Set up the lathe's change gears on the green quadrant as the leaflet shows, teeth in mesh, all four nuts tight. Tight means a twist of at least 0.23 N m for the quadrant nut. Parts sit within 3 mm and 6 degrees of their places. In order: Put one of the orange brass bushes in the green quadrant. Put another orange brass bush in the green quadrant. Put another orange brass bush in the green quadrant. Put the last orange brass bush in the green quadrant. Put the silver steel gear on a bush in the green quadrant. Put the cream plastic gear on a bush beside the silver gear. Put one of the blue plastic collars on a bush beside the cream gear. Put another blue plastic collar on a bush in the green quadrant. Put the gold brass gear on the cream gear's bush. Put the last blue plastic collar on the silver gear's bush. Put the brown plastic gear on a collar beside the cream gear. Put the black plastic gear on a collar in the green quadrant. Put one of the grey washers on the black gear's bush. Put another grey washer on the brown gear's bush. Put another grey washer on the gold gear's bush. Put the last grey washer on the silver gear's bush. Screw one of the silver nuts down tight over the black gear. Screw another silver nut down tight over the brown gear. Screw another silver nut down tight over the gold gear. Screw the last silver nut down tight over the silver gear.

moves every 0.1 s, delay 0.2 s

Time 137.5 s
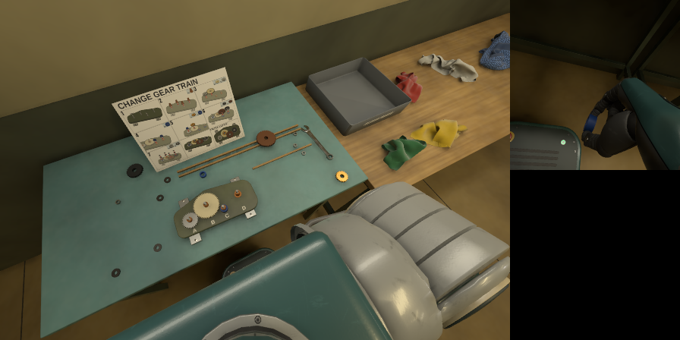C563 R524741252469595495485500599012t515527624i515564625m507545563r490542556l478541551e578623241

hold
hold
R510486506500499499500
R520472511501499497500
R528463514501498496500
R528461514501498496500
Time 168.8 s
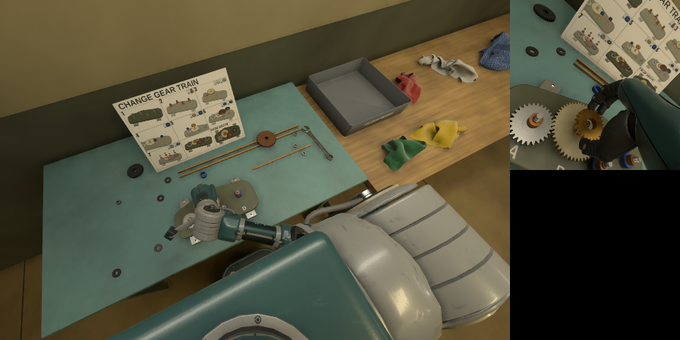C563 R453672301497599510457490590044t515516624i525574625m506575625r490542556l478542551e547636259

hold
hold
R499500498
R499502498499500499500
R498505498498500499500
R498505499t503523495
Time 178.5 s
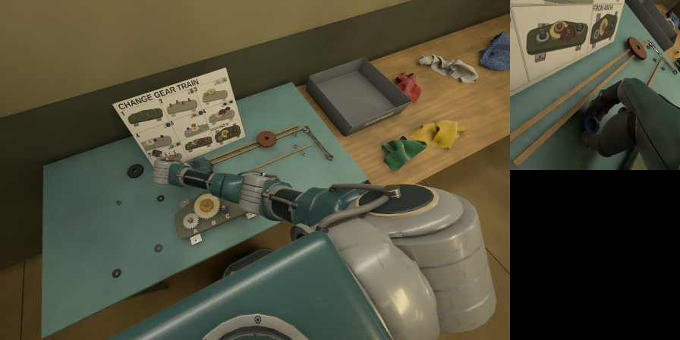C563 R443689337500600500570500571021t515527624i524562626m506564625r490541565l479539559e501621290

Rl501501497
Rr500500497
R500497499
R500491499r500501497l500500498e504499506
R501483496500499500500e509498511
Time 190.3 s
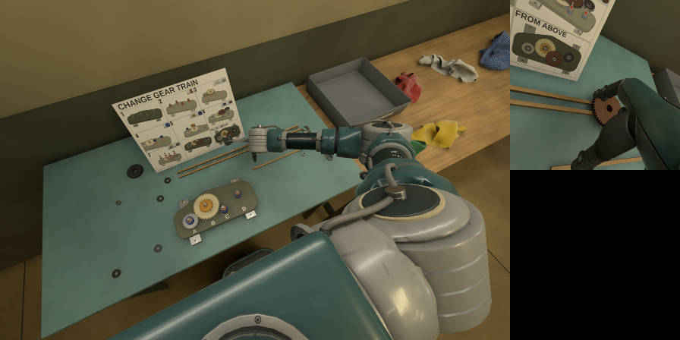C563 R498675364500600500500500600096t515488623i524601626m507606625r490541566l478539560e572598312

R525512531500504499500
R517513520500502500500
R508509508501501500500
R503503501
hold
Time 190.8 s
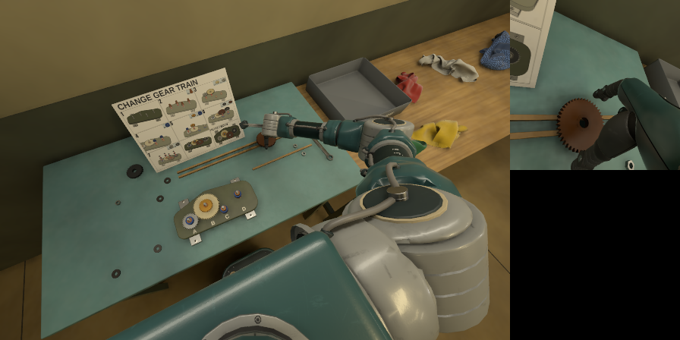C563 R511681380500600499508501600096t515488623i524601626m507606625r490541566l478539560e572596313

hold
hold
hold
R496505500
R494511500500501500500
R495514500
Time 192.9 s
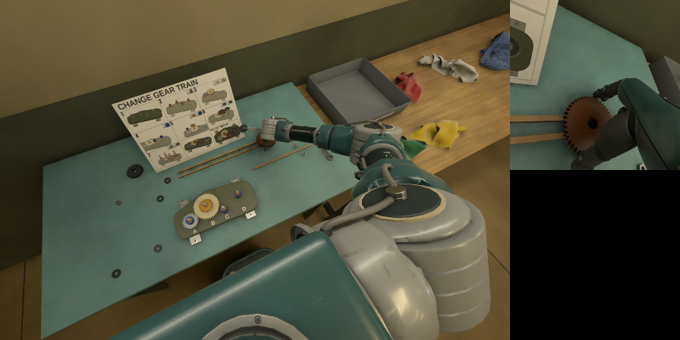C563 R510687381500600500509500600096t515489623i524602626m507604625r490541566l478539560e568600313

Rt500506500i500494500m500495500
Rt500501500i500498500m499500500
Rt500505502m500499501r500500499l501500499
Rt500511502i500497501m500497500r500500497l501500498
Rt500514502i500495501m500494500l501500497
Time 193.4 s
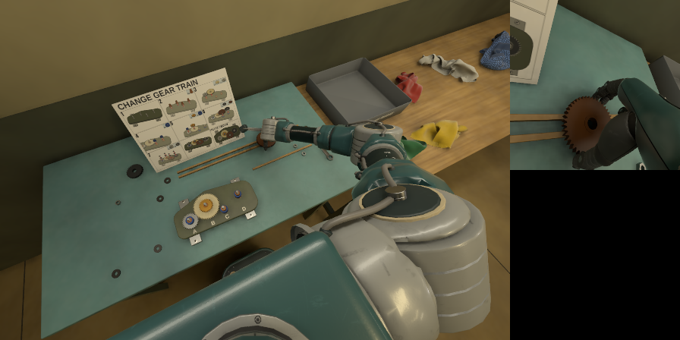C563 R510687381500600500509500600088t515494624i524596625m506597625r490541566l478539560e568600312

Rt500512502i500494501r500500497
Ri499493501m500493500r500500497l500500497
Rr500500497
Rt501511501r500500497l500500498
Rr500500497l501501498
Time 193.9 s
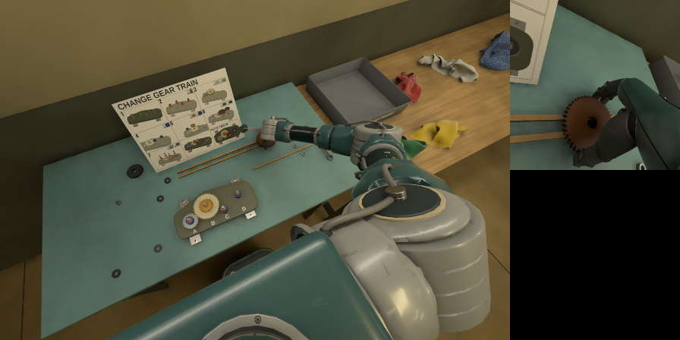C563 R510687381500600500509500600086t515496625i524597625m506597625r490540562l479539556e568600313

hold
R500497499r500501497l500501498
R500493499
R499487498
R498482496t500511502r499501499l500501499
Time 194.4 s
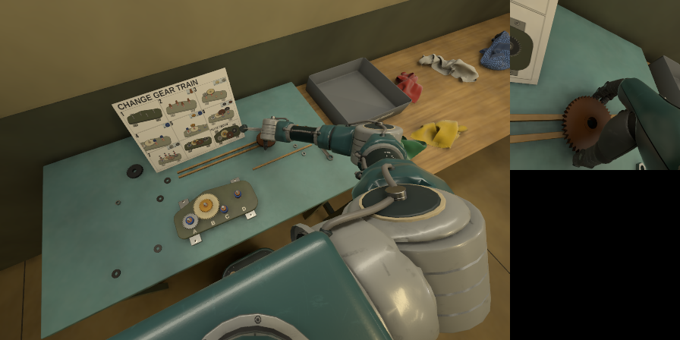C563 R510687381500600500509500600086t515496625i524597625m506597625r490541558l479541552e568600312

R493479488500499501500
R487478476e510492500
R481480465501498500500i500494501r500501499e508495498
R479484459e506499497
R478488456501498500500
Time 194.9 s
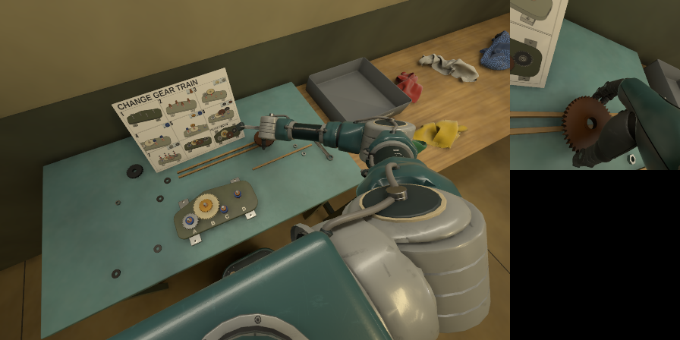C563 R507677374499600500508500600086t515496625i523597625m506597625r490542556l478542551e572597312

R478491455501497500500
R478493455502497500500
R478493455502497500500
R479492456502497500500
R480491457501496500500e493509497
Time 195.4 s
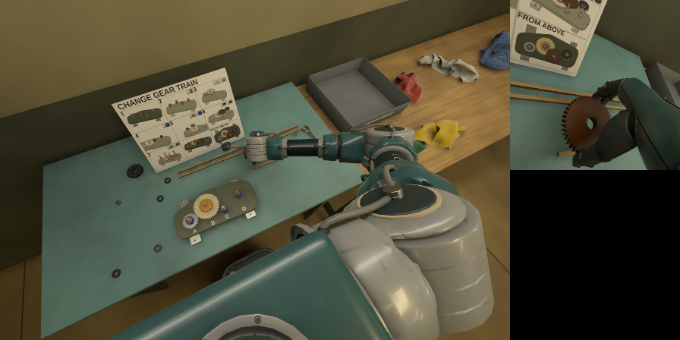C563 R496672352499600504504496600086t515496625i524596625m506597625r490543556l478542551e574599310

R479492457501496500500e490510497
R479492457502497500500e488512496
R478492456502497500500
R478492456502497500500
R479495456501497500500
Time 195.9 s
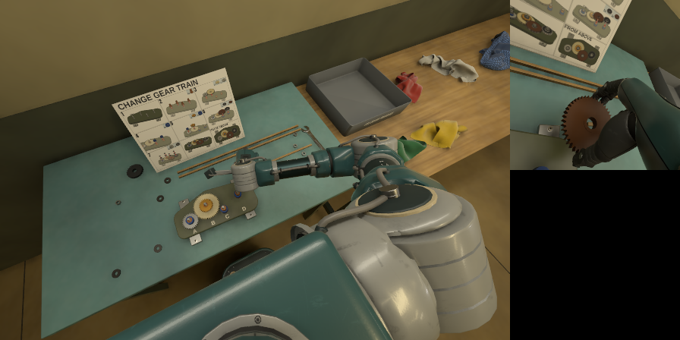C563 R485668330499600507498493600086t515496625i524596625m506597625r490543556l478542551e569605308

R480498456501497500500
R479500456501498500500e477519490
R479500455501498500500e474519489
R481503459501498500500e476518487
R485508468e481515487
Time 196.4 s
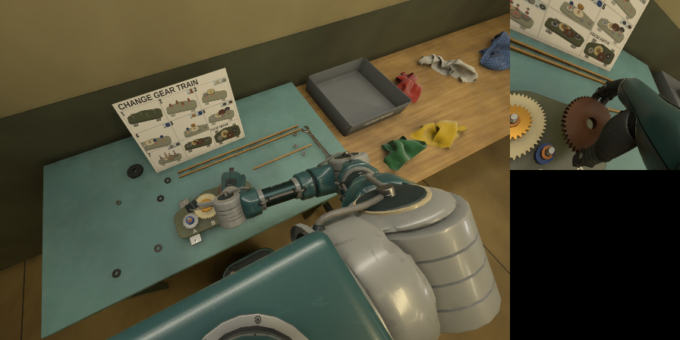C563 R475666308498600509493491599086t515496625i524596625m506597625r490543556l478542551e558616303

R490509480
hold
R499501497
hold
hold
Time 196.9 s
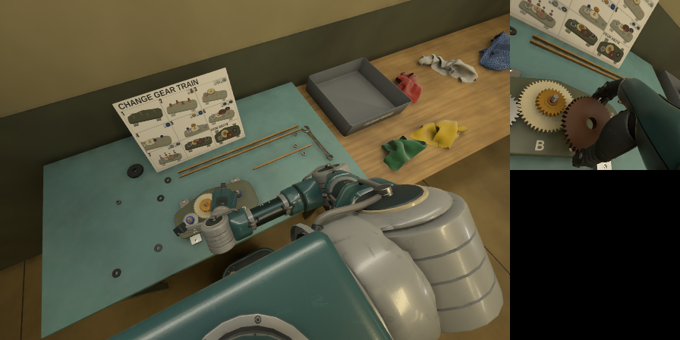C563 R469669297498599510492490599086t515496625i524596625m506597625r490543556l478542551e550622298

R499499499
R499500499500499500500
R498504499500497500500
R498509499501495500500
R499511499t499511501
R500510499
R500506498
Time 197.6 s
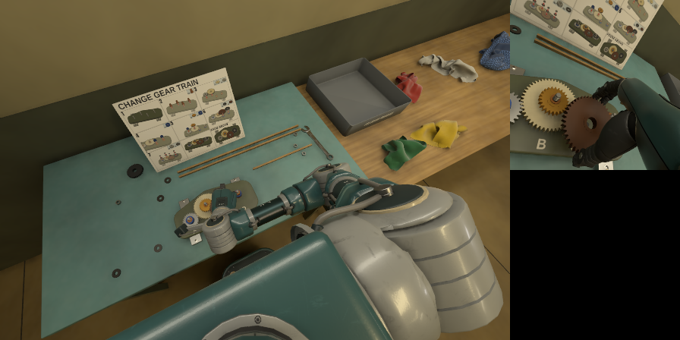C563 R469671297497599510488490599086t515496625i524596625m506597625r490543556l478542551e550622298

hold
hold
hold
R499501499499500501500
R499503499
R500505498
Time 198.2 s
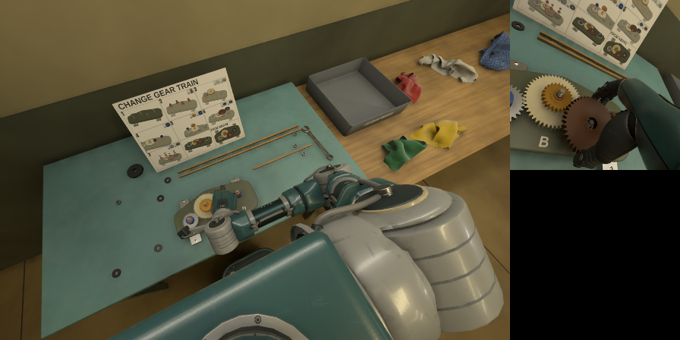C563 R469674297497599510487489599086t514496624i524596625m506597625r490543556l478542551e551622297

R500504498
Rt501511502i499494501
R500501499
hold
R500501500
R499501501
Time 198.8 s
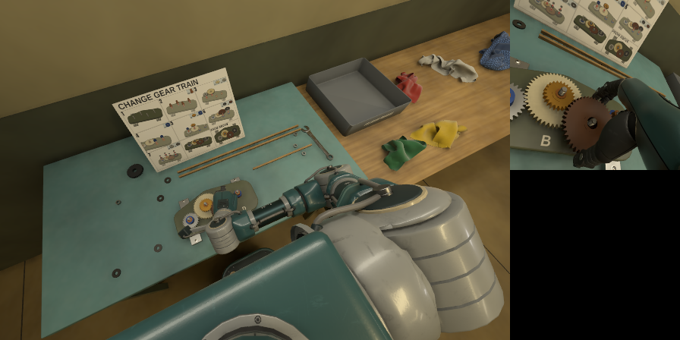C563 R469675297496599509487490599086t515495625i524596626m506597625r490543556l478542551e551622297

hold
R499500501
R500500502
R500501502498501500500
R499501501496501500500
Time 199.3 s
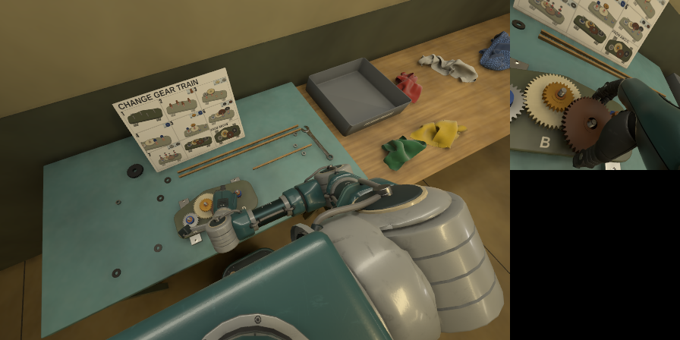C563 R469675298496599509487490599086t515495625i523596626m506596625r490543556l478542551e551622297

R499499501494500499500
R499499500493500499500
R499500499494500500500
R499501498
hold
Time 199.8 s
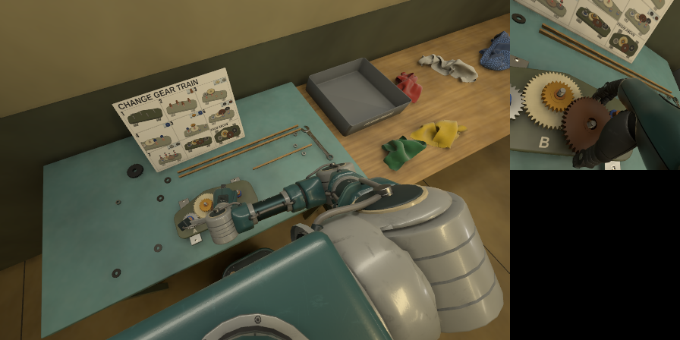C563 R469676298497600500488500599086t515495625i523596626m506596625r490543556l478542551e552621298

R500500497
hold
hold
hold
R499501498501499499500
R499502499501499497500
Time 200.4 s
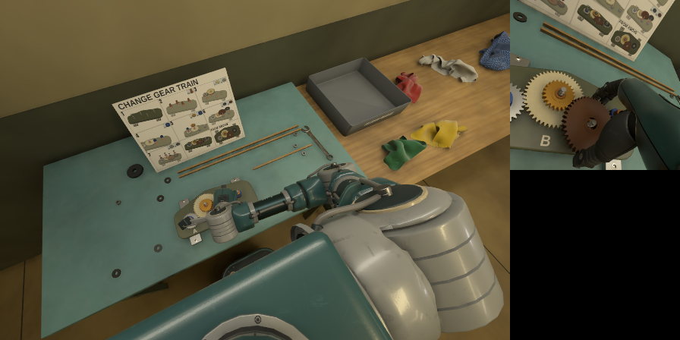C563 R469676298497600499488501599086t515495625i523596626m506596625r490543556l478542551e553621298

R499503499501499497500
R499503499
R500503498
R500500499
hold
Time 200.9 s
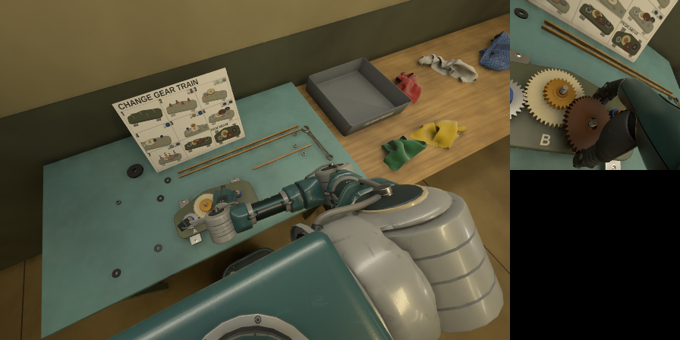C563 R469677298500600500486500599086t514495625i523596626m506596625r490543556l478542551e551622298

hold
hold
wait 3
R499501498501500496500
R497502498501500491500
R497503498501500491500
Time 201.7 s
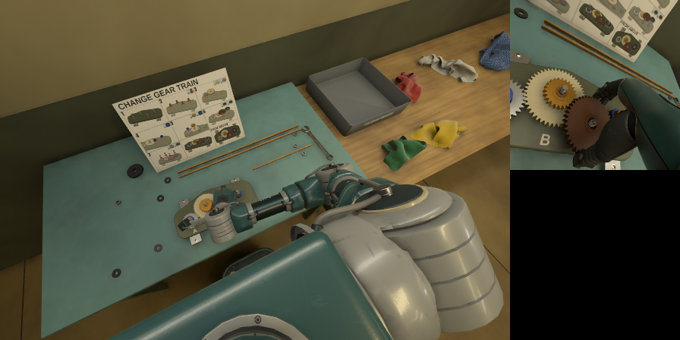C563 R469677298500600500486500599086t515495625i523596626m506596625r490543556l478542551e552622298

R498504498
R500503498
hold
R500500499
hold
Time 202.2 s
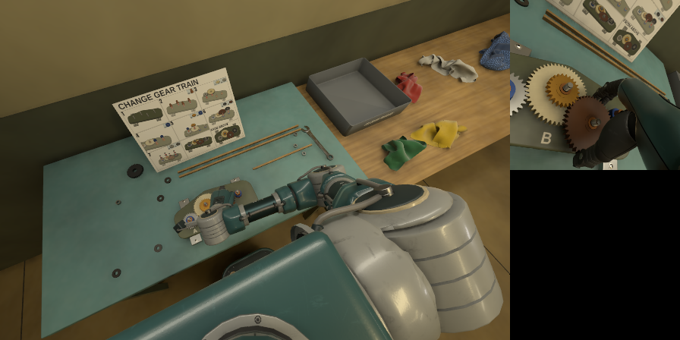C563 R469678298509600501486500599086t515495625i523596626m506596625r490543556l478542551e547623297

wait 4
Rt501506501i500497500m500497500
Rt500501500i500499500m500499500
Rt500499500i500501500m500501500
R499500498t500499500i500502500m500502500
Rt500499500i500502500m500502500
Rt500498500i500503500m500503500
Rt500496499i500505500m500506500r500499502l500499501
Rt500498500m500505500r500498506l500500503
Rr500500505l500499503
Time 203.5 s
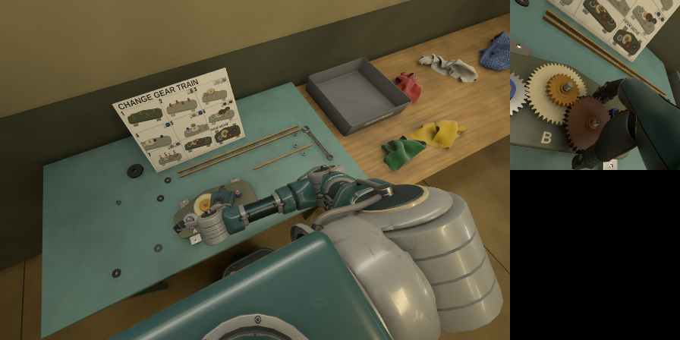C563 R469678298510600501486500599092t515492624i524600625m506599625r490543556l478542551e547623297

Rr500499503l501497504
Rr500500502l501498505
R499499499t500499500r500500502
R499495499r500500502
R499486500r500500502l500500501
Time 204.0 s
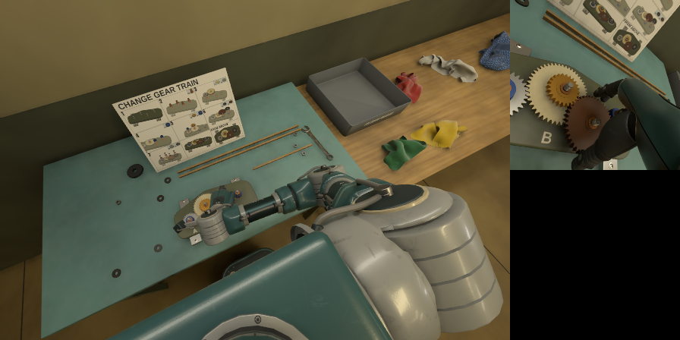C563 R469678298510600501486500599096t515490624i524604625m506604625r490541562l479539557e547623297

R499477500r500500502l500500501
R499470499r500500502
R500472498
R500484498r500499501
R500495498
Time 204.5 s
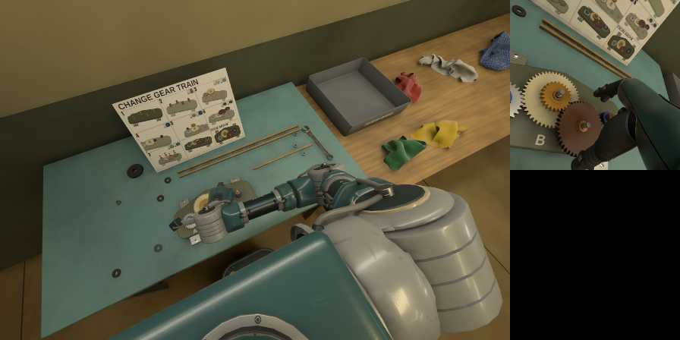C563 R468670298509600501486500599096t515489623i524604625m506604625r490541565l478539559e546622298

hold
hold
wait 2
R499501499
hold
hold
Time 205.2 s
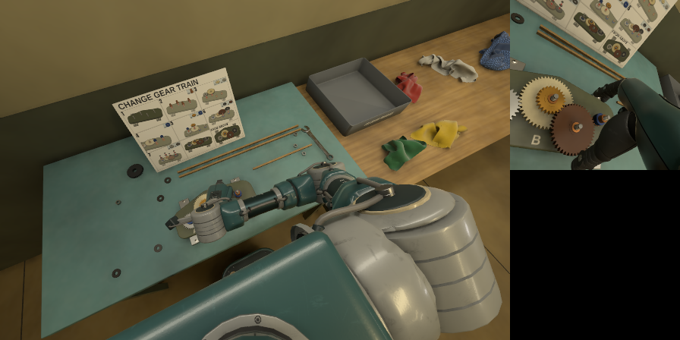C563 R469665298510600501486500599096t515489623i524604625m506604625r490540566l478539559e546622299

hold
B500503503
B502513512
B504527525
B505541538
B505551547
